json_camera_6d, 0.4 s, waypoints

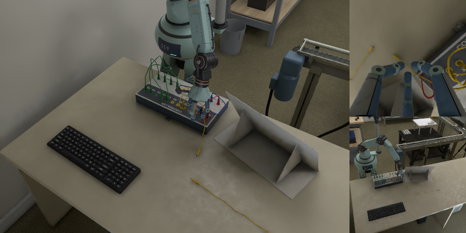R 86 2 1415, -15 88 45, 40 -37 84, 17, tips 0 -16 147, 14 8 146, -15 9 146. Base. Camera 1147, 0 -70 -71
{"arm": {"position": [0.086, 0.002, 1.415], "rotation": [-0.905, -0.305, 0.298, 0.400, -0.366, 0.840], "gripper": 0.017, "thumb": [0.000, -0.016, 0.147], "index": [0.014, 0.008, 0.146], "middle": [-0.015, 0.009, 0.146]}, "base": [0.000, 0.000, 0.000]}

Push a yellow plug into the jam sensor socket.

{"arm": {"position": [0.095, 0.031, 1.412], "rotation": [-0.962, -0.197, 0.190, 0.239, -0.263, 0.935], "gripper": 0.017, "thumb": [0.000, -0.016, 0.146], "index": [0.014, 0.009, 0.147], "middle": [-0.014, 0.008, 0.146]}, "base": [0.000, 0.000, 0.000]}
